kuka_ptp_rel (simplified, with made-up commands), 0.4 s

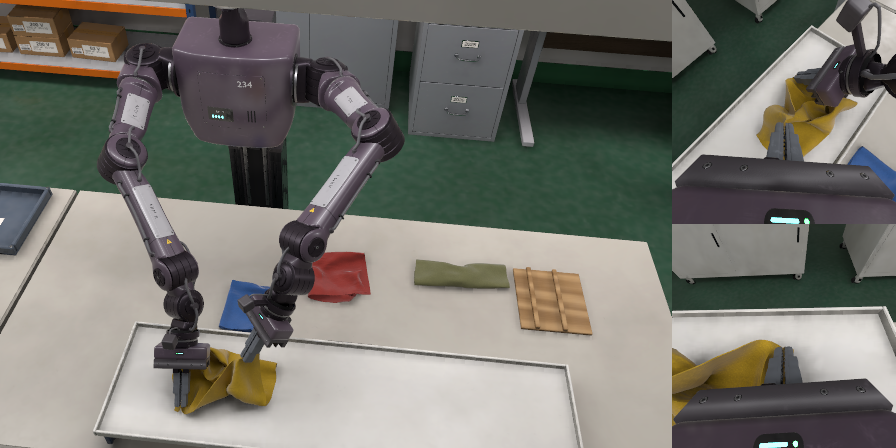R joints 83 -1 -120 43 -32 -16 -45, 766 -12 882, 71 6 -70, 8 -100 0, 3. L joints 104 30 -124 70 -32 21 -91, 703 129 987, 37 -42 -83, -81 -58 -7, 2. Torso joints 752. Base. Camera 1403 340 2130, -69 -4 -72, -9 100 3

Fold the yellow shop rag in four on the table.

R: PTP_REL {A1 -0.30, A2 -0.56, A3 0.04, A4 -0.74, A5 -0.03, A6 0.10, A7 -0.08}
R: GRIP(4.1)
L: PTP_REL {A1 -0.03, A2 -0.03, A3 0.00, A4 -0.06, A5 0.01, A6 0.03, A7 -0.01}
L: GRIP(0.2)
